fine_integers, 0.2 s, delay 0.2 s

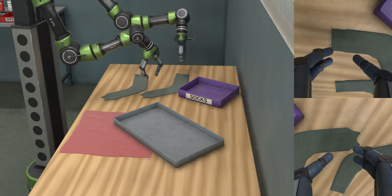R 571 -41 118, 0 0 -100, -76 -65 0, 39, tips 0 -29 145, 12 28 147, -12 28 147. L 673 226 120, 0 0 -100, 13 -99 0, 39, tips 0 28 145, 12 -27 146, -12 -27 146. Base. Camera 1128 -1854 877, -28 86 -43, 96 29 -3
57124,-4068,11811,28531,-13116,-4,3920,0,-2858,14548,1151,2773,14650,-1152,2772,14650,67320,22600,12049,-31343,-2083,14,3878,0,2844,14550,1151,-2744,14631,-1152,-2743,14631,0,0,0

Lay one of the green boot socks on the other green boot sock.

57130,-4055,11221,28529,-13117,6,3974,0,-2854,14539,1152,2810,14658,-1152,2809,14657,67326,22608,11443,-31340,-2078,30,3888,0,2872,14555,1152,-2738,14661,-1152,-2737,14661,0,0,0
